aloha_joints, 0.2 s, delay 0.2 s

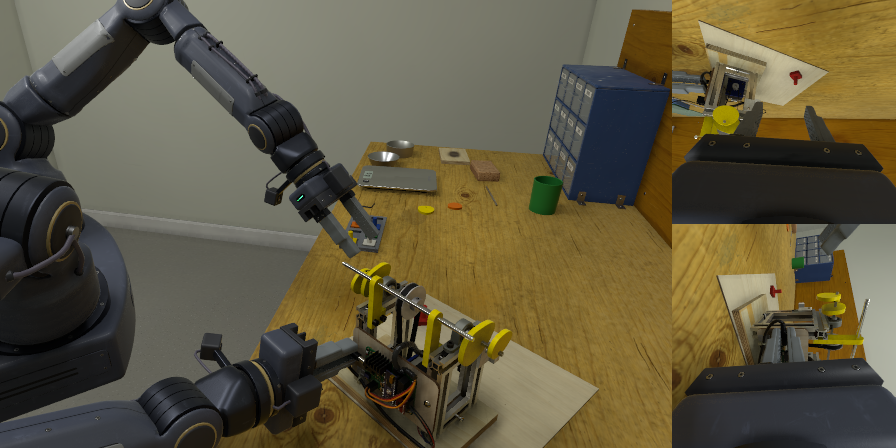R joints -54 -81 -109 127 58 9 -84, 376 -404 895, 97 15 -18, 18 3 98, 9. L joints -28 61 20 83 -56 14 21, 498 -261 961, 33 -62 -71, 88 48 0, 60. Torso joints 529. Camera 112 -786 1308, 49 75 -44, 84 -54 1
[-0.491, 1.064, 0.355, 1.454, -0.979, 0.253, 0.360, 0.54, -0.948, -1.410, -1.898, 2.215, 1.014, 0.156, -1.460, 0.08, 0.529]

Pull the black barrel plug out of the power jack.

[-0.491, 1.064, 0.354, 1.454, -0.979, 0.252, 0.361, 0.54, -0.921, -1.417, -1.945, 2.224, 0.984, 0.194, -1.470, 0.00, 0.529]
